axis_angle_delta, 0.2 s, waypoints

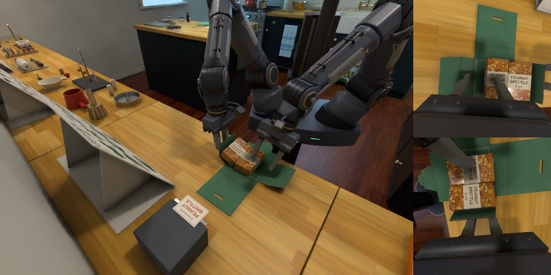R 434 -284 925, 6 14 -99, 92 -40 0, 28. L 472 -143 921, 26 -27 -93, -39 -91 16, 55. Base. Camera 951 -160 1374, -74 -26 -62, -31 95 -3

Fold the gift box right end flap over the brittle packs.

right position: 0.5 1.1 0.7; rotation: -0.96 0.28 0.00 0.7
left position: -0.1 0.0 -0.7; rotation: 0.94 0.12 -0.33 1.1; gripper: 5.6
base: 0.0 0.0 0.0
